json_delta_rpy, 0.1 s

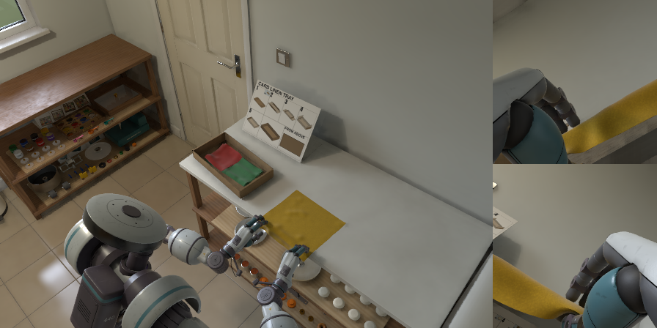R 710 -230 798, 88 10 -46, 46 5 89, 18, tips 21 38 153, 30 76 154, 6 76 155. L 698 -6 780, 94 -3 -34, -34 1 -94, 53, tips 21 -22 153, 29 -95 154, 6 -95 155. Base. Camera -57 -802 2293, 47 53 -71, 71 -70 -6

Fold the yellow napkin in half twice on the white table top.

{"right": {"grip": 0.14}, "left": {"position": {"x": 0.5, "y": 0.2, "z": -1.6}}}
